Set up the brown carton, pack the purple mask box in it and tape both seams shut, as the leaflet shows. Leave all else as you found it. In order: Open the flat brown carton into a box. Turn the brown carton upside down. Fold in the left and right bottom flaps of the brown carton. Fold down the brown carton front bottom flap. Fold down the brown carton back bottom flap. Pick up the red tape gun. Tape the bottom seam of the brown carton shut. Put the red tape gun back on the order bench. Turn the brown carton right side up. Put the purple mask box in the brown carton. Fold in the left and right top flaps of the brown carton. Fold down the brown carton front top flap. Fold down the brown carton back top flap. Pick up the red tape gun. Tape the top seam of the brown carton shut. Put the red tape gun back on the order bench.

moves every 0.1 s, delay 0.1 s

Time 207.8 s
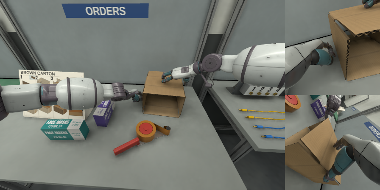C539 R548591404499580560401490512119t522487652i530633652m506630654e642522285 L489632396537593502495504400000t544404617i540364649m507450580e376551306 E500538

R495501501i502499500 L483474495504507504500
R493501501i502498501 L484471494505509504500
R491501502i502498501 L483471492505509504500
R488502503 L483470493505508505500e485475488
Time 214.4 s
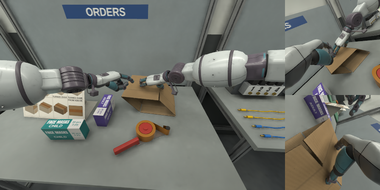C539 R511606412498579561401488512119t513484650i523634651m506630654e617522309 L467587373531590530449543425000t544404617i540364649m507450580e343529274 E500538

R495531503t516510504
R496531503497500497500t518510504i512501500
Rt520509503i513501500
Rt522508503i514501500
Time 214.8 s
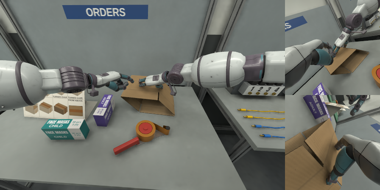C539 R510606412498578562402488512119t513484649i523634651m505630654e616523310 L467586373531590530449543426000t544404617i540364649m507450580e343529275 E500538

Rt523507503i515500500
Rt524506502i515500500
Rt525506502i516499500
Rt526507502i517499500
Rt527506502i517499501
Ri517498501
Rt525507502i518498500
R497533501i518498500
Rt524508502i519498500
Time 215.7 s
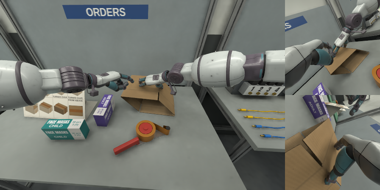C539 R510605413498578562402487512119t516482650i526633652m506630654e616523310 L467586373531590530449543426000t544404617i540364649m507450580e343529275 E500538

Rt523508502i519498500
Rt522508502i520497500
R497532500
R497519500t521508502i519497500e493502505
R496505500t520507502
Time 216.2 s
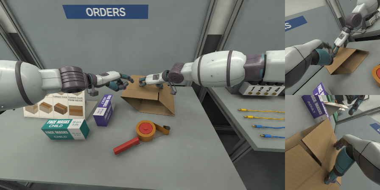C539 R510605413497578562402487513119t518483650i529633652m506630654e616523309 L467586373531590530449543426000t544404617i540364649m507450580e343529274 E500538

R496503500i516496500
R499507499t510507502i512495500
R503506498t505507502i509495500
R507504497t503507502i506496501
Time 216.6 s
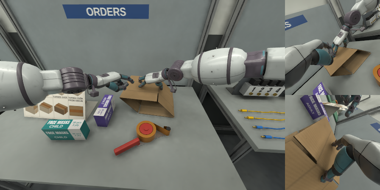C539 R510603412498580560402488513119t531484651i542633652m506630654e616521308 L467588373531590530449542425000t544404617i540364649m507450580e343529273 E500538

R510502497t500506501i503496501
R512499498t498505501i500496501
R512497498t496504501i498497501
R512495498t495503501i496500500
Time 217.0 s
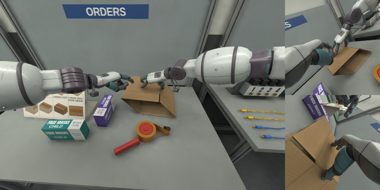C539 R514602411499580560401489513119t531489652i543628654m506630654e619520306 L467588372531590530449542425000t544404617i540364649m507450580e343529273 E500538

R512493498t493498500i496503498
R511493498t493496500i496505498
R507496499i496506497
Rt497498500i496508497
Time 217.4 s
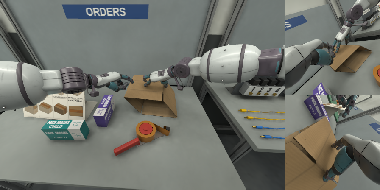C539 R518599410500580560401490512119t523487652i538626655m506630654e622519304 L467588372531590530449542425000t544404617i540364649m507450580e343529273 E500538

Ri496509496
Ri496509496
Ri495508496
Ri495507496
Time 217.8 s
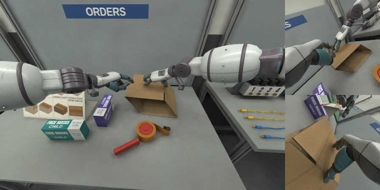C539 R519599410500580560401491512119t521486652i532630654m506630654e622519303 L467588372531590530449542425000t544404617i540364649m507450580e343529273 E500538

Ri498504498
Ri501500500
R500501500i502499501
hold
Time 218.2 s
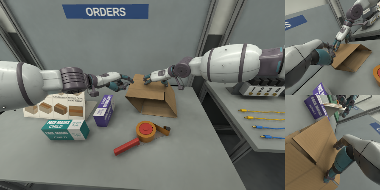C539 R519599410500580560401491512119t521486652i529629654m506630654e622519303 L467588372531590530449542425000t544404617i540364649m507450580e343529273 E500538

hold
R502499499t501501500
R504498499
R505497499
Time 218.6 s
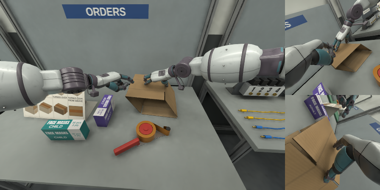C539 R519599410500580560401491512119t521486652i530630653m506630654e623519303 L467588372531590530449542425000t544404617i540364649m507450580e343529273 E500538

R505498499
R505498499
R505498499
R505498499i500499500
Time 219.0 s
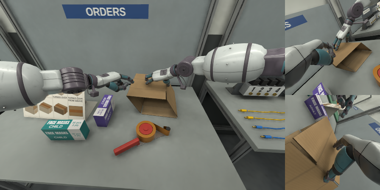C539 R521598409500580560401491512119t522486651i530630653m506630654e624519302 L467588372531590530449542425000t544404617i540364649m507450580e343529273 E500538

R506499499
R506499498
R506499498
R505498499
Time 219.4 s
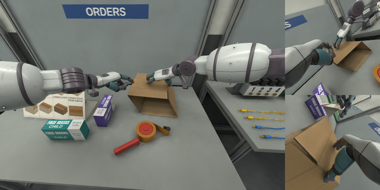C539 R524597409500580560401491512119t522486651i529630653m506630654e626519300 L467588372531590530449542425000t544404617i540364649m507450580e343529273 E500538

R505499499i501498501
R505499499
R506499499
R506499499
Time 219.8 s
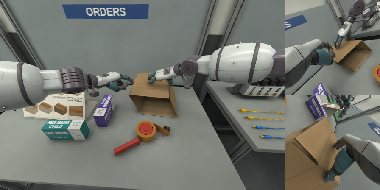C539 R526596408500580560401490512119t522486652i529631653m506630654e628519299 L467588372531590530449542425000t544404617i540364649m507450580e343529273 E500538

R506499499i501497500
R506499499i501496501
R506500499i502495501
R506500499i502494502
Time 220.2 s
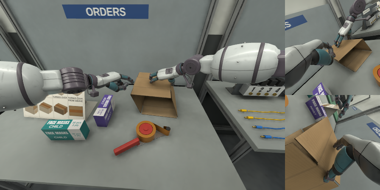C539 R528595408499580560401490513119t522486651i529630653m506630654e630520297 L467588372531590530449542425000t544404617i540364649m507450580e343529273 E500538

R506501499i502492502
R507501499i502490503
R507502499i502489503
R507502499t500500501i502487504
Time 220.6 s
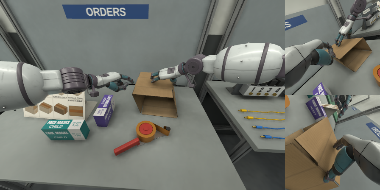C539 R531594407499580560401489512119t522486651i529628653m506630654e632520296 L467588372531590530449542425000t544404617i540364649m507450580e343529273 E500538

R500501501500500500500i502486504
Rt500502500i502486503
Rt500504501i502488502
R500503501i502491502
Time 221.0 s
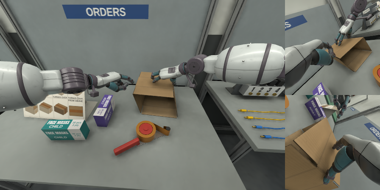C539 R531593407498580560402488512119t522484651i529621656m506630654e633521295 L467588373531590530449542425000t544404617i540364649m507450580e343529273 E500538

Rt500504502
hold
Rt500503501
R501502501i502493501
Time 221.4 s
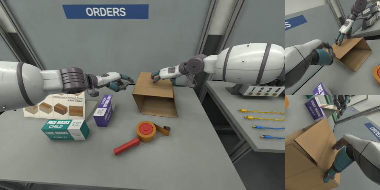C539 R530593407498580560402488513119t522486652i530620656m506630654e633521295 L467588372531590530449542425000t544404617i540364649m507450580e343529273 E500538

R503501500i502494501
R506499500t499503501i502495501
R507498500i501495501
R507497499t499501500
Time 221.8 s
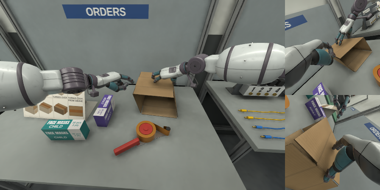C539 R532592407498580560402488513116t521488652i531618656m506630654e633521294 L467588372531590530449542425000t544404617i540364649m507450580e343529273 E500538

R509498499i500497501
R511498498t500499500
R512499498t501498500i500501500
R512499498i500502499
